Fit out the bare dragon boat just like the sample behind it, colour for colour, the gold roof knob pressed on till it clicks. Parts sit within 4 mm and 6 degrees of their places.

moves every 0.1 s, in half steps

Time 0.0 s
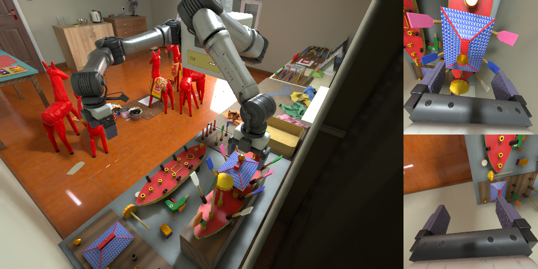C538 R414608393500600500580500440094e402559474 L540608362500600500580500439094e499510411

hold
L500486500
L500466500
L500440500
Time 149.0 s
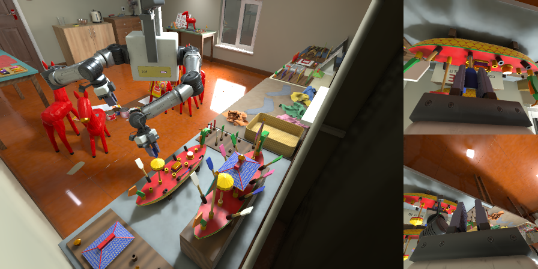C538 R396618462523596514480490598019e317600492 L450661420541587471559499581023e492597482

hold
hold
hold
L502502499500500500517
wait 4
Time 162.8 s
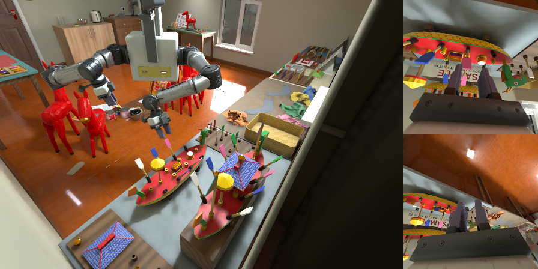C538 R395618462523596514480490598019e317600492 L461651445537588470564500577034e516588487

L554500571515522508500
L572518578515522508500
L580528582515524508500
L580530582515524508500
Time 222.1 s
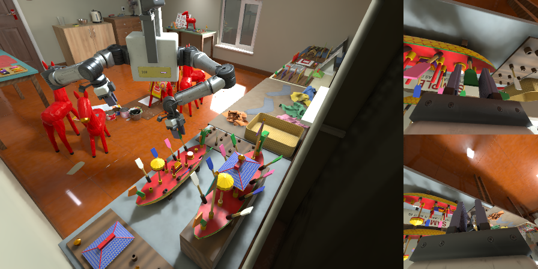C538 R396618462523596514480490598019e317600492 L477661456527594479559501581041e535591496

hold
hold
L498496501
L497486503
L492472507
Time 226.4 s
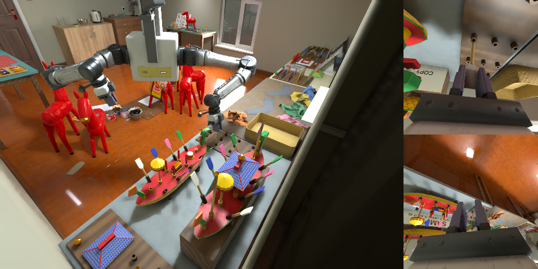C538 R396618463523596514480490598019e317600492 L532665480527594480559500581023e574592542

L485434452505492509500e487470473
L476440430505490511500e475468445
L472444417505490511500
L471448415506492513500
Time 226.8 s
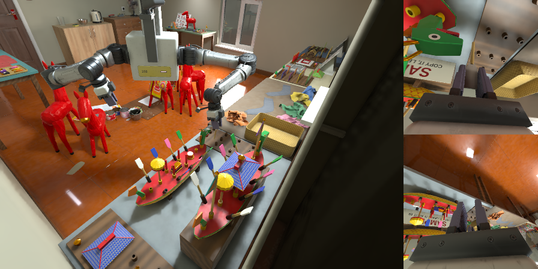C538 R396618462523596514480490598019e316600492 L528652467521597485553501585023e570586533

L471448415506492513500
L471444415505492511500
L471444415505492511500e454478439
L470446415506490513500e447474437
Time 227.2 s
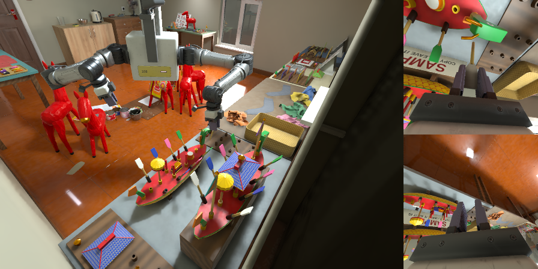C538 R396618462523596514480490598019e316600492 L522641448513599491548502588023e561582520

L466452416506490513500
L457456415505490511500
L449468415505492511500
L439474418504492511500
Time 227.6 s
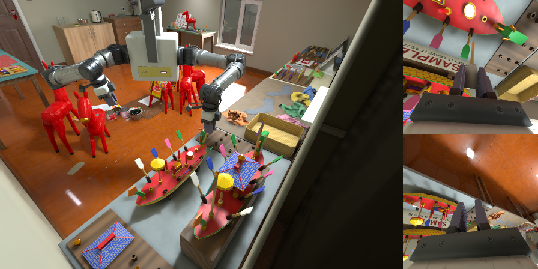C538 R396618462523596514480490598019e317600492 L513631430504600497541501591023e547579505

L438486429504492511500
L442494442505492509500
L453498456504494505500
L465500469501496504500
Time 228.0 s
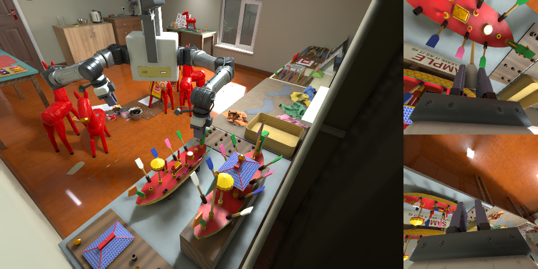C538 R396618462523596514480490598019e317600492 L501629417497600500536501593023e531581494

L480502483
L494500494
L499500498
hold
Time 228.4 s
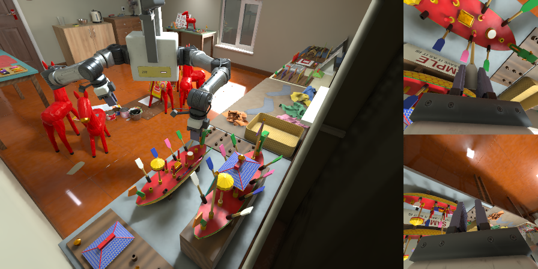C538 R396618462523596514480490598019e317600492 L499629415496600500536501593023e528581492

hold
B503504495
B510512485
B519523471
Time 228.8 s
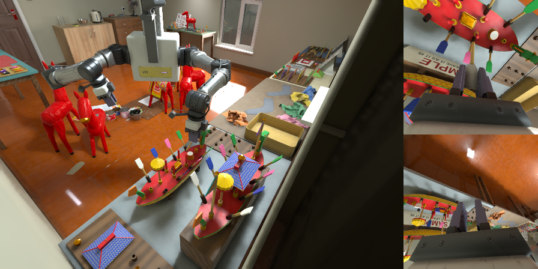C538 R395618462524596514483490598019e317600492 L497630411496600500538501592023e528581489

B527534458
B533543448
B535549443
B534552441
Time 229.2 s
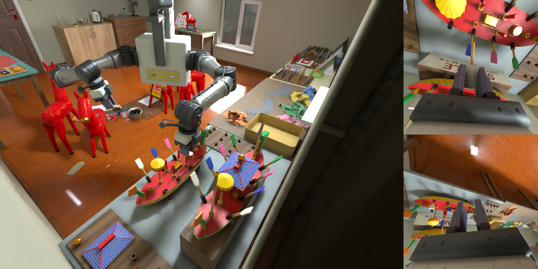C538 R396618455525596510496490599019e323600497 L490629391496600501550501587023e531581463

B530551443
B525546449
L499502503501500502500 B518538458
B512528470
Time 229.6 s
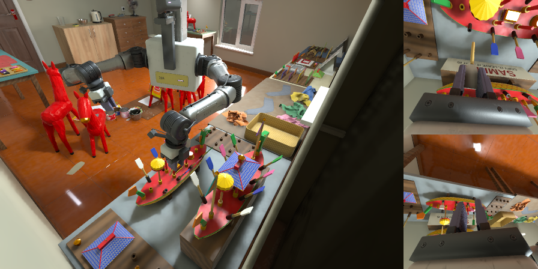C538 R398618450527596506512490599019e332600503 L481629372496600502564501577023e532581438

L499502504 B506514485
hold
hold
hold
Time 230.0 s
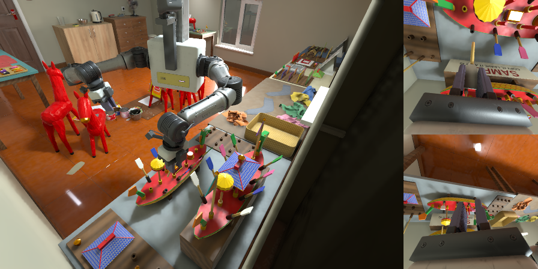C538 R398618450527596506514490599019e333600504 L479629371496600502565501576023e532581434

hold
hold
hold
hold
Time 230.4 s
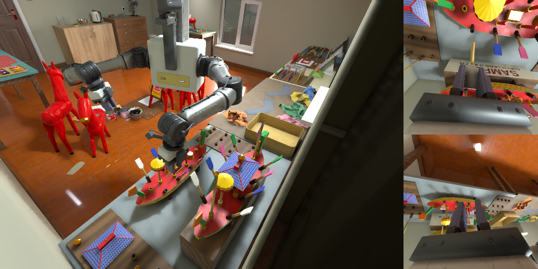C538 R398618450527596506514490599019e333600504 L480629371496600502565501576023e532581434

L502514499501498502500
L503530497503498503500
L506550494506496505500
L506562494506494505500
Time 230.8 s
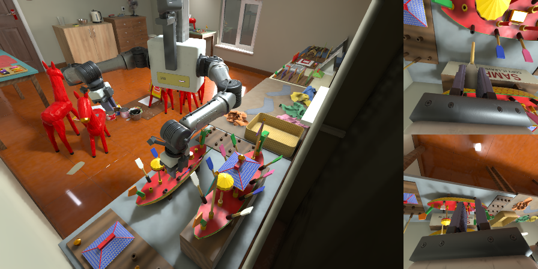C538 R398618450527596506514490599019e333600504 L481637370493600504563501578023e532585434

L505568496506494505500
L501566497506496505500
L496556501504496505500
L489546505503496503500
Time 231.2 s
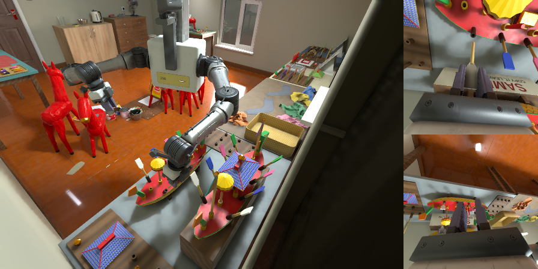C538 R398618450527596506514490599019e333600504 L480650370490599508560500580023e531593433

L490532507
L492522507
L495514504e498498501
L497510503
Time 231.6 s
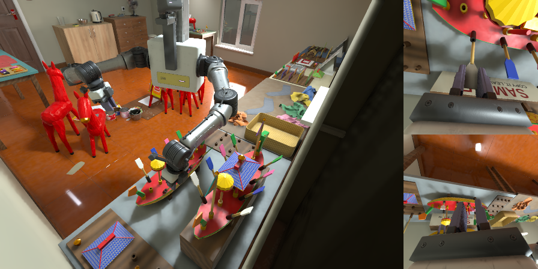C538 R398618450527596506514490599019e333600504 L479654371489599508560500580023e530596433

hold
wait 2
L500502500501498502500
L496504501501498504500
L496506501501498504500
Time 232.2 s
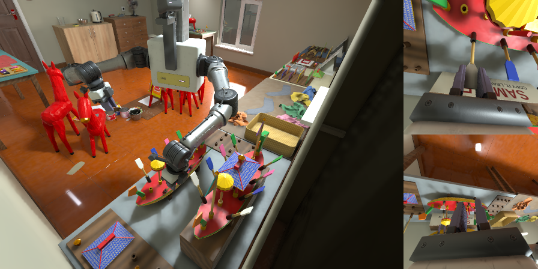C538 R398618450527596506514490599019e333600504 L478655371488599508559500581023e530596433

L496506501
L497508503
L495510504
L495510504
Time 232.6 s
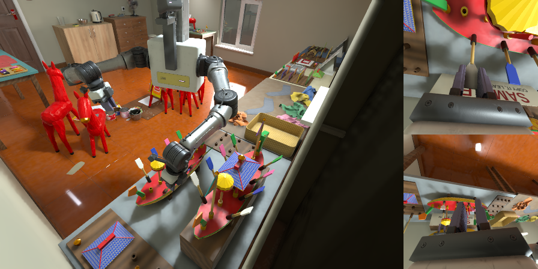C538 R398618450527596506514490599019e333600504 L478657372487599508558501581023e530597433

L495510504
L495510504
L497510503
L497510503503500501500
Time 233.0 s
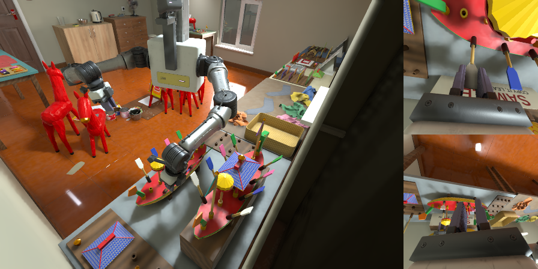C538 R398618450527596506514490599019e333600504 L477659372487599508558501581023e530598434

L497510503503500503500
L496510501503500503500
L496512501503500503500
L497510503
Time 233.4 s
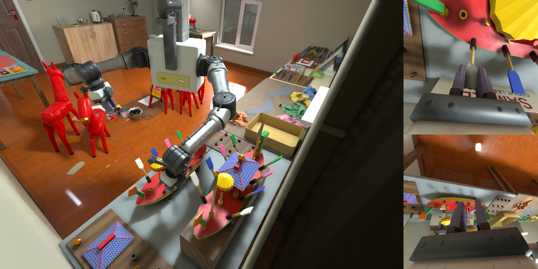C538 R398618450527596506514490599019e333600504 L476661373485598511558500581023e529600434

L498504501501500502500
hold
hold
L498500501
hold
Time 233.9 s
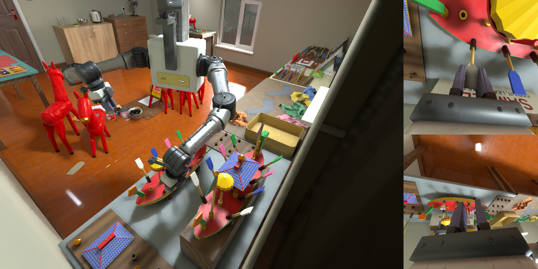C538 R398618450527596506514490599019e333600504 L476661373485598511558500581023e528600434

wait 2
L498500501500500500515
L498500501500500500511
hold
L500502500501500502500
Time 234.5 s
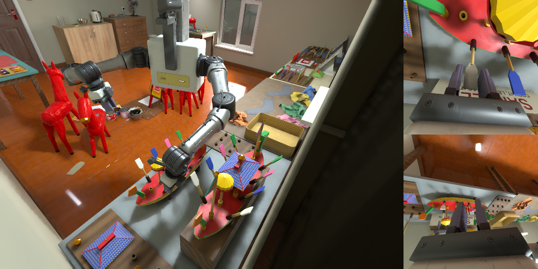C538 R398618450527596506514490599019e333600504 L476661373485598511558500581034e528600434

L502500499
L504492499
L504478499
L505464496
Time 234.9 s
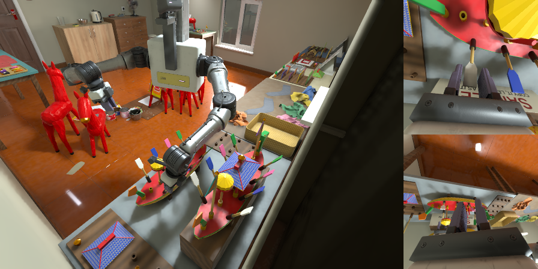C538 R398618450527596506514490599019e333600504 L476659373484598511558500581034e529599434

L507450496
L515438502497508499500
L523432514496520499500
L534432536496530499500
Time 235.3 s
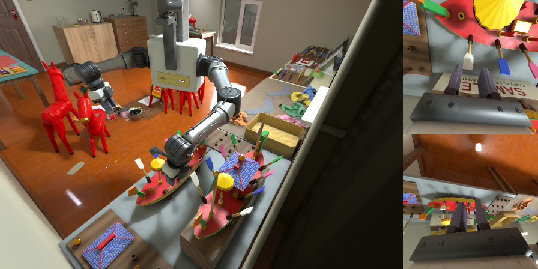C538 R398618450527596506514490599019e333600504 L479647373485598510564501577034e535593434

L544438560495536497500e584456516
L548444573495538497500e593458523
L549446577495538497500e588466527
L548444575497538497500e581470531
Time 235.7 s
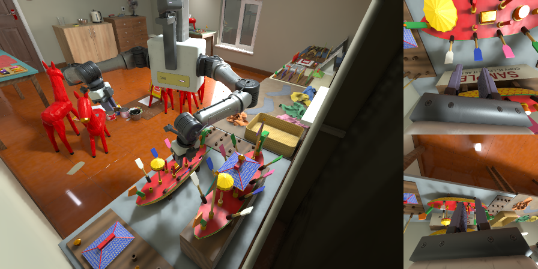C538 R398618450527596506514490599019e333600504 L489634387490599509582503557034e553585439

L548442575497538497500e573472532
L548442575496536499500e574474538
L548444575496536499500
L548444575497538497500
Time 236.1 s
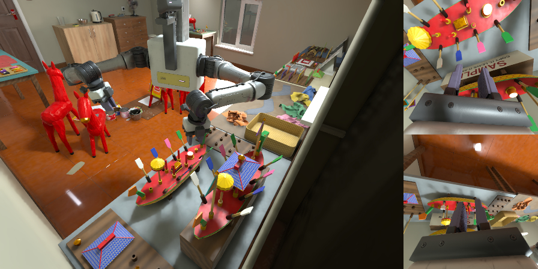C538 R398618450527596506514490599019e333600504 L497624401493599507593504536034e569579446

L548444575497538497500
L548442575495538497500
L548444575495538497500
L548444575497538497500
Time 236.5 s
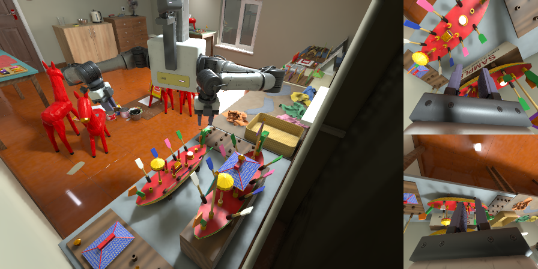C538 R398618450527596506514490599019e333600504 L509610419497600504600503505034e581576456

L548444573497538497500e548486546
L544448566496534499500e543488545
L537454558497530499500e535492537
L529464546499522498500e526492530
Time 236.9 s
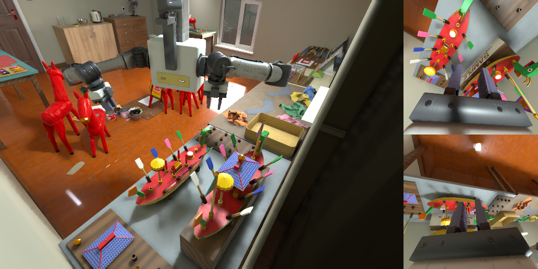C538 R398618450527596506514490599019e333600504 L518599434499600501598501480034e590574465

L521474533499516498500e517496520
L512486519499510498500
L505494509
hold
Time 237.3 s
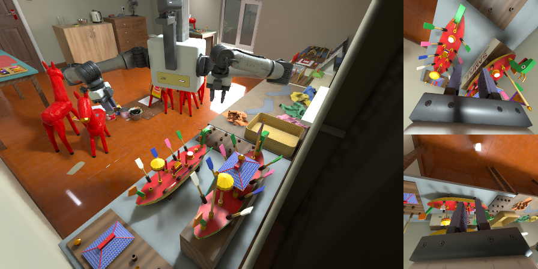C538 R398618450527596506514490599019e333600504 L521596439500600500596500472034e593574468

hold
hold
B500501503
B500502510
B501503520
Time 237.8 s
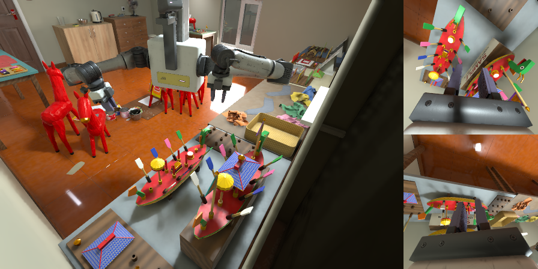C538 R399618449527596506513490599019e334600502 L522596439500600500596500474034e594574469

B502504530
B503505539
B503506547
B503508555
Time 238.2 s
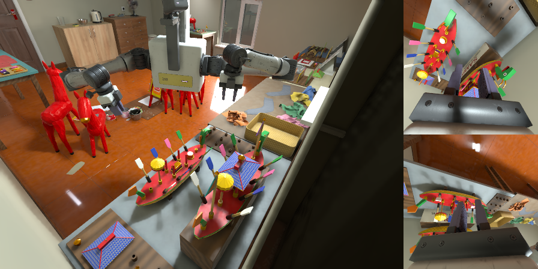C538 R413618440526596509502490600019e342600487 L536595444500600500599500484034e604574482

B504509562
B506510569
B507510574
B508511578
